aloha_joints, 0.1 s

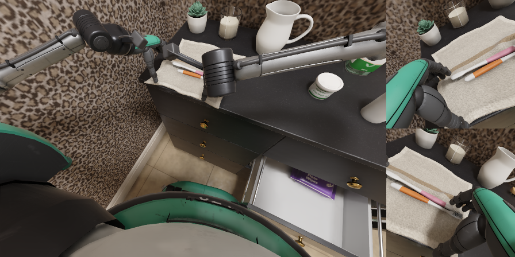R joints 108 18 -109 118 45 -82 125, 460 55 896, 16 18 -97, 97 -21 12, 89, tips 15 -4 125, 21 99 126, 4 101 125, -12 99 122, -28 99 105. L joints 36 72 -33 121 60 -51 35, 506 229 894, 7 -21 -97, -97 21 -12, 92, tips 15 7 124, 21 -100 126, 4 -101 125, -12 -100 122, -28 -100 104. Torso joints 220. Base. Head 14 55. Camera 132 18 1249, 42 14 -90, 24 -97 -4
[0.620, 1.260, -0.573, 2.117, 1.055, -0.886, 0.607, 0.96, 0.015, 0.007, 0.124, 0.021, -0.100, 0.126, 0.004, -0.101, 0.125, -0.012, -0.100, 0.122, -0.028, -0.100, 0.104, 1.886, 0.316, -1.905, 2.052, 0.781, -1.427, 2.176, 0.93, 0.015, -0.004, 0.125, 0.021, 0.099, 0.126, 0.004, 0.101, 0.125, -0.012, 0.099, 0.122, -0.028, 0.099, 0.105, 0.220, 0.000, 0.000, 0.000, 0.243, 0.961]

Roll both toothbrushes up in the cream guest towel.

[0.523, 1.384, -0.545, 2.189, 1.040, -0.749, 0.666, 0.85, 0.015, 0.000, 0.126, 0.021, -0.097, 0.126, 0.004, -0.098, 0.125, -0.012, -0.097, 0.122, -0.028, -0.098, 0.106, 1.878, 0.280, -1.924, 2.094, 0.728, -1.493, 2.241, 0.85, 0.015, -0.001, 0.124, 0.021, 0.096, 0.125, 0.004, 0.095, 0.125, -0.012, 0.094, 0.122, -0.028, 0.096, 0.107, 0.220, 0.000, 0.000, 0.000, 0.242, 0.959]
